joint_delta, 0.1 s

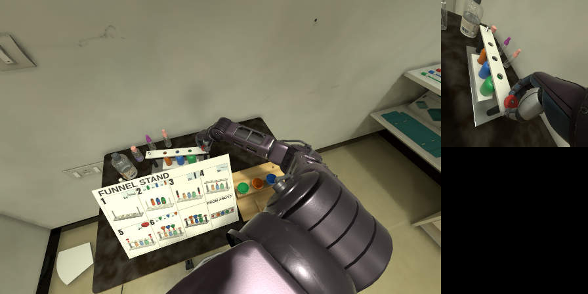R joints 14 48 -23 90 42 -51 13, 500 -317 128, 0 1 -100, 100 9 0, 22, tips 11 22 104, 20 57 105, 5 56 105, -8 33 51, -17 33 46. Torso joints 778. Base. Head -42 52. Camera 105 -54 742, 45 -41 -79, -68 -74 0

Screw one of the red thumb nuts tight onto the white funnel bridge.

R538530453453655537304506t501497500i500505500m500504500r500500501l501500500 B500500500 E500500
